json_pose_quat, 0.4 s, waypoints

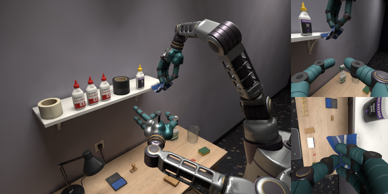R 143 -785 1635, 14 -23 -96, -2 -97 23, 0, tips 0 -14 232, 37 1 233, 0 15 236, -37 2 233. L 372 -585 1522, -80 -60 3, -60 80 1, 23, tips 0 27 232, 37 -164 207, 0 -24 234, -37 -164 207. Camera 1111 103 2103, -60 -68 -42, -75 66 -1
{"right": {"position": [0.143, -0.785, 1.635], "rotation": [0.114, 0.991, 0.000, 0.069], "gripper": 0.000, "thumb": [0.000, -0.014, 0.232], "index": [0.037, 0.001, 0.233], "middle": [0.000, 0.015, 0.236], "ring": [-0.037, 0.002, 0.233]}, "left": {"position": [0.372, -0.585, 1.522], "rotation": [0.682, 0.222, -0.659, 0.225], "gripper": 0.023, "thumb": [0.000, 0.027, 0.232], "index": [0.037, -0.164, 0.207], "middle": [0.000, -0.024, 0.234], "ring": [-0.037, -0.164, 0.207]}}

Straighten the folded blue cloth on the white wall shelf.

{"right": {"position": [0.143, -0.789, 1.622], "rotation": [0.114, 0.991, 0.000, 0.067], "thumb": [0.000, -0.006, 0.229], "index": [0.037, 0.002, 0.233], "middle": [0.000, 0.007, 0.233]}, "left": {"rotation": [0.683, 0.222, -0.659, 0.225], "middle": [0.000, -0.025, 0.234], "ring": [-0.037, -0.165, 0.207]}}
